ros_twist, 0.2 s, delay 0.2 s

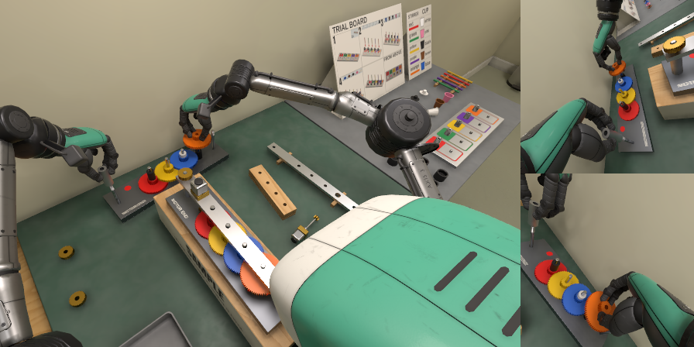R 726 -73 108, 4 2 -100, 92 40 4, 17, tips 15 33 124, 24 64 125, 6 65 125, -10 42 58, -22 41 53. L 705 165 134, 2 1 -100, -50 87 0, 9, tips 15 -34 124, 24 -59 125, 7 -57 126, -10 -43 56, -22 -42 51. Base. Camera 202 189 621, 48 -46 -75, -62 -78 8

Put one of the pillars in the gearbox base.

right_twist: {linear: {x: 0.003, y: 0.000, z: -0.006}, angular: {x: 0.00, y: 0.00, z: 0.00}}
right_gripper: {position: 0.002}
right_thumb: {thumb_x: 0.000, thumb_y: 0.000, thumb_z: 0.000}
right_index: {index_x: 0.000, index_y: 0.000, index_z: 0.000}
right_middle: {middle_x: 0.000, middle_y: 0.000, middle_z: 0.000}
right_ring: {ring_x: 0.000, ring_y: 0.000, ring_z: 0.000}
right_little: {little_x: 0.000, little_y: 0.000, little_z: 0.000}
left_twist: {linear: {x: -0.004, y: 0.001, z: -0.003}, angular: {x: 0.00, y: 0.00, z: 0.00}}
left_gripper: {position: 0.000}
left_thumb: {thumb_x: 0.000, thumb_y: 0.000, thumb_z: 0.000}
left_index: {index_x: 0.000, index_y: 0.000, index_z: 0.000}
left_middle: {middle_x: 0.000, middle_y: 0.000, middle_z: 0.000}
left_ring: {ring_x: 0.000, ring_y: 0.000, ring_z: 0.000}
left_little: {little_x: 0.000, little_y: 0.000, little_z: 0.000}
cmd_vel: {linear: {x: 0.000, y: 0.000}, angular: {z: 0.00}}
